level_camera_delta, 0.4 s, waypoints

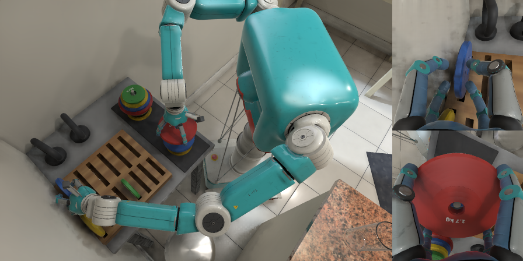R -54 774 428, 0 100 0, -91 0 -41, 126, tips 0 -75 121, 74 0 122, 0 74 122, -76 0 121. L -399 801 183, -79 53 32, 3 -47 88, 40, tips 0 27 123, 27 0 123, 0 -27 123, -27 0 123. Base. Camera 1670, 2 88 47, 100 -2 0

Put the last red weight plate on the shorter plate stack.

R500522500500500500495t500529506i454500505m500456505r548497505 L489510510500500500501t500500500i500500500m500500500r500500500 B500500500
